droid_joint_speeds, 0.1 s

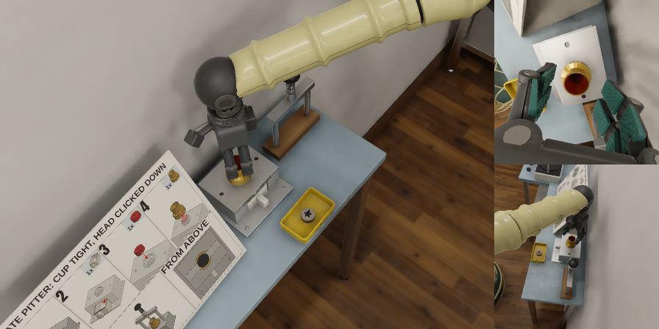R joints 116 -1 69 81 -60 -75 -1, 715 258 156, 1 0 -100, 96 -29 1, 64. Torso joints 529. Camera 160 470 1118, 47 -20 -86, -52 -85 -9

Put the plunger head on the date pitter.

[0.09, 0.10, 0.01, 0.21, 0.02, 0.03, 0.08, 0.50, 0.000]
